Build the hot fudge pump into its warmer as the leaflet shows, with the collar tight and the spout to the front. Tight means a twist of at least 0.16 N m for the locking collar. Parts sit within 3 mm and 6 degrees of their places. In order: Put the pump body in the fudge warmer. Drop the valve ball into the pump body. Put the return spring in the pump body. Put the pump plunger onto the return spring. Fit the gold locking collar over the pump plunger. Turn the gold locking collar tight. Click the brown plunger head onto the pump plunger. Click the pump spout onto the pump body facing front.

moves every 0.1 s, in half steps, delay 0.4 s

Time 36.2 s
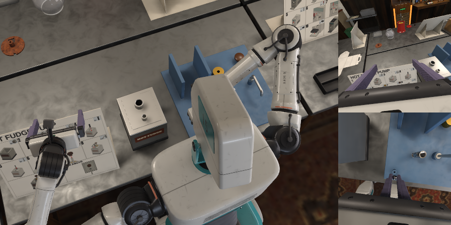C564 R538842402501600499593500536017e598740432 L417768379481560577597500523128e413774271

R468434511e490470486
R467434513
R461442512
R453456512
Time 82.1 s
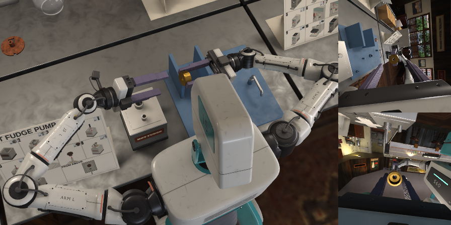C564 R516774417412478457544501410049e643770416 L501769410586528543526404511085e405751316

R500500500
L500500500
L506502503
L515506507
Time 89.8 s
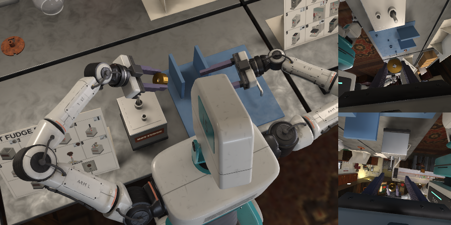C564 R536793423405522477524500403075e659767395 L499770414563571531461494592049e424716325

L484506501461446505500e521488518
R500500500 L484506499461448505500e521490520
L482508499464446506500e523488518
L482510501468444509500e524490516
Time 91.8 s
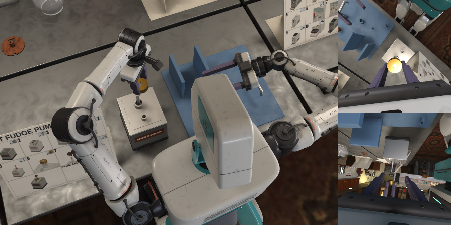C564 R538796424406528481520501402075e661767392 L480783416502600502468502405049e448707346

L491516505500450500500
L495510503500466500500
L500506502500482500500
hold
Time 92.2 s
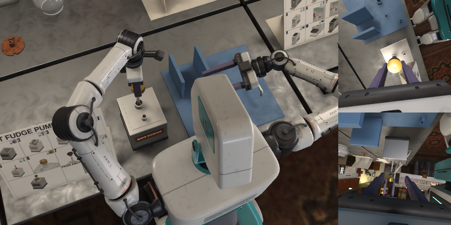C564 R538796424406528481520501402075e661767392 L477787417501600500518500402049e447708348

hold
hold
hold
L498506500
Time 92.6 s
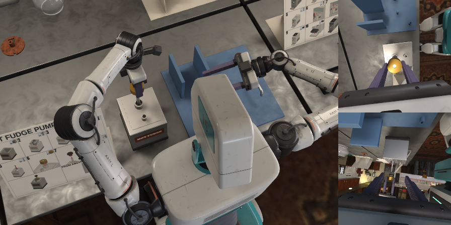C564 R538796424406528481520501402075e661767392 L476790417500600501539500408049e448708349

L498514500
L498522498
L500526498
L498528498
L498530500
L498530500
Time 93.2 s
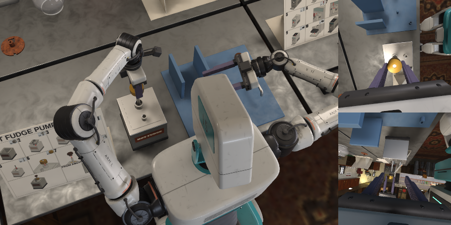C564 R538796424406528481520501402075e661767392 L475792417500600501539500408049e448708349

L498526500
L500520500
L500514500
hold
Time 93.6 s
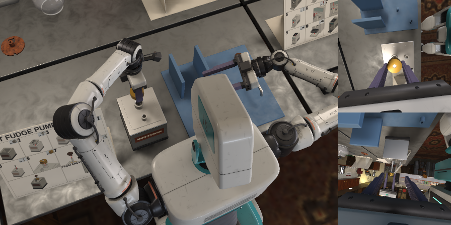C564 R538796424406528481520501402075e661767392 L475798417500600500539500408049e447710350

L500502498
hold
hold
L502504500
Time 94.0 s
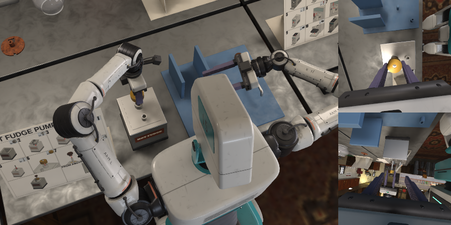C564 R538796424406528481520501402075e661767392 L475802417500600501539500408049e446711351

L504508501
L502512500
L500512500
L500512500
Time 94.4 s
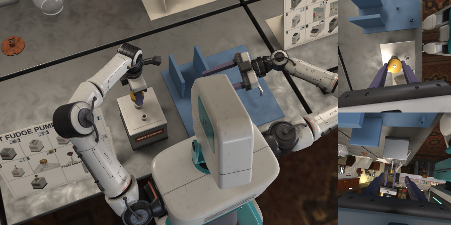C564 R538796424406528481520501402075e661767392 L475803417500600501539500408049e446711351

L500510498
L500510498
L500512500
hold
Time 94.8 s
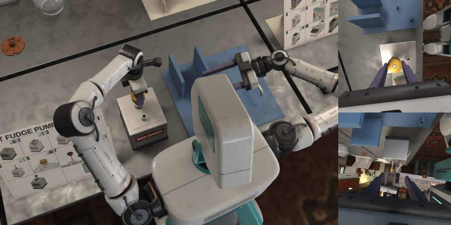C564 R538796424406528481520501402075e661767392 L476805417500600501539500408049e447712352

hold
hold
hold
hold
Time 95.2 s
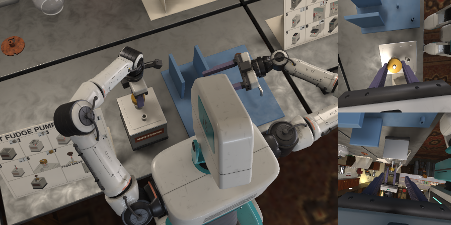C564 R538796424406528481520501402075e661767392 L475808416500600501539500408049e446712353

L500508500
L500516500
L500518500
L500516500
L500518500
L500516500
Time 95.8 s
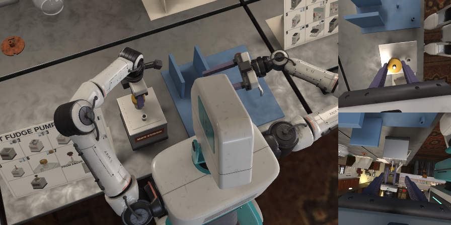C564 R538796424406528481520501402075e661767392 L476809416500600501539500408049e446713353

L500510500
hold
hold
hold
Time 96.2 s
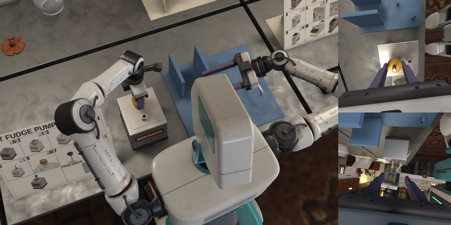C564 R538796424406528481520501402075e661767392 L476813417500600501539500408049e446714355

L500502502
L500504502
L500506502
L500506502
L500506500
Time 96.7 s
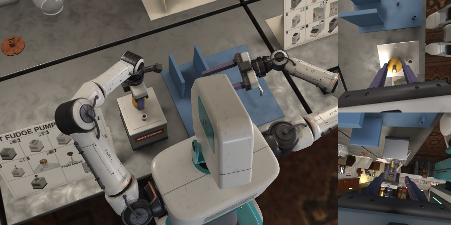C564 R538796424406528481520501402075e661767392 L476814417500600501539500408049e446715355

L498506498
L498506498
L500504500
hold
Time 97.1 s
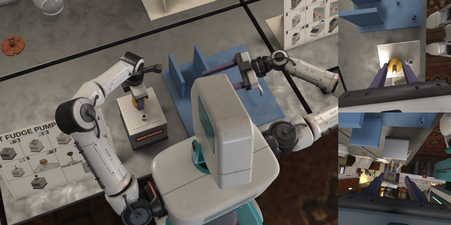C564 R538796424406528481520501402075e661767392 L475815417500600501539500408049e446715356

hold
hold
L500502500
L500506500
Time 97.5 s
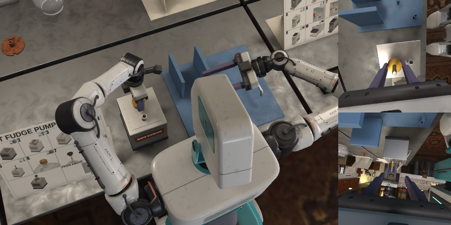C564 R538796424406528481520501402075e661767392 L475816417500600501539500408049e446715356

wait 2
L500506500500516500505e477518502
L500506500500534500500
L498506500500550500500
L498506500500562500500
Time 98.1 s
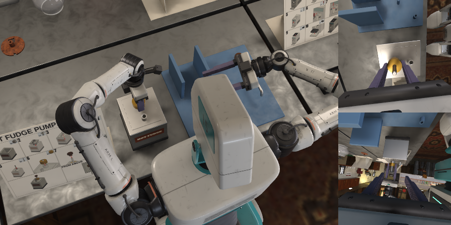C564 R538796424406528481520501402075e661767392 L475817417500600501539500408049e446716356

L498506502500566500500
L500506502500566500500
L500504500500566500500
L500504500500566500500
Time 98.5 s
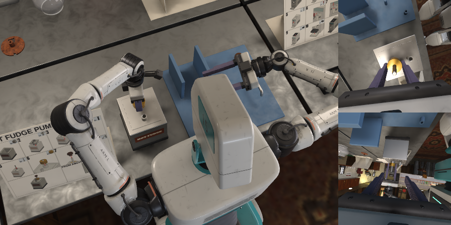C564 R538796424406528481520501402075e661767392 L475817417500600501511501401049e442719357

L500504500500566500500
L498504500500566500500
L498504498500566500500
L498504498500566500500
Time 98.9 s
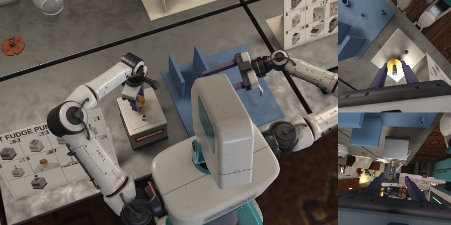C564 R538796424406528481520501402075e661767392 L476817417501600500455500410049e437724357

L498502500500556500500
L498502500500542500500
L498502500500524500500
hold
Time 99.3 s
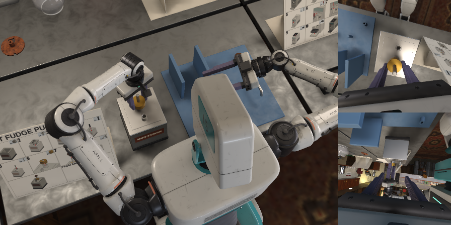C564 R538796424406528481520501402075e661767392 L476817417501600500421501438049e435727358

hold
L498502500500520500500
L498502500500544500500
L498502500500562500500
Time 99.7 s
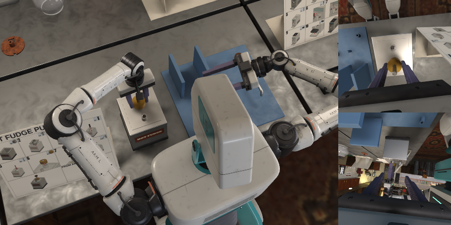C564 R538796424406528481520501402075e661767392 L476817417501600500408501461049e433730358

L500502500500574500500
L498502500500578500500e493512503
L498502500500580500500
L498502500500580502500
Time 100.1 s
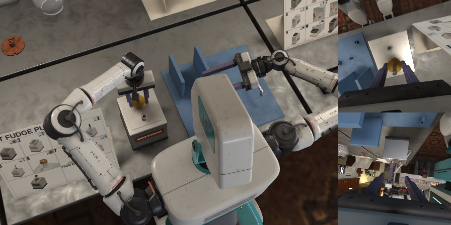C564 R538796424406528481520501402075e661767392 L476817417501600500402501482049e433731358

L498502500500580502500
L498502500500580500500
L498502500502580500500
L498502500502580500500e496510501
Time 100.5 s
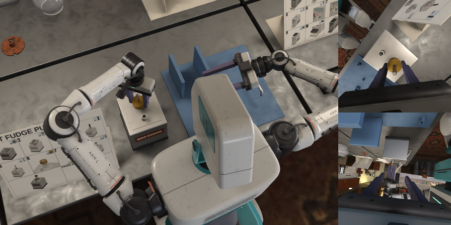C564 R538796424406528481520501402075e661766392 L476817417500600500409500542049e431734359

L498502500500578502500
L498504500500566502500
L498504498500550500500
L498502500500528500500
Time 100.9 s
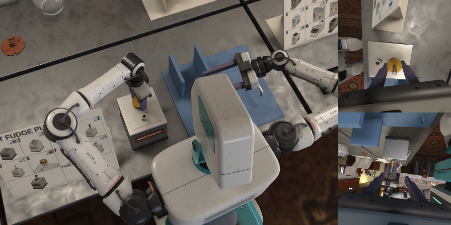C564 R538796424406528481520501402075e661766392 L477817417500600500450500587049e429738359

hold
hold
L498504500500518500500
L498504500500540500500
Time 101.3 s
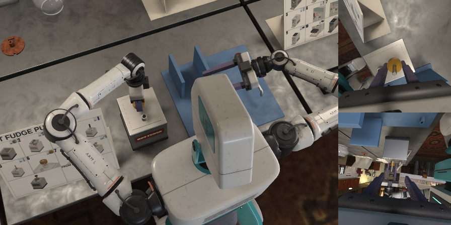C564 R538796424406528481520501402075e661766392 L477817417500600500493500600049e428740360

L500502500500558502500
L500502500502570502500e500506502
L500502500500576500500
L500502500500576500500
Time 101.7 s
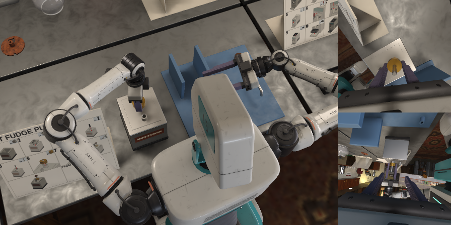C564 R538796424406528481520501402075e661766392 L477817416500600500505500600049e428741360

L500502500500576500500
L500502500500576500500e498506500
L500502500500576500500
L500502500500576500500
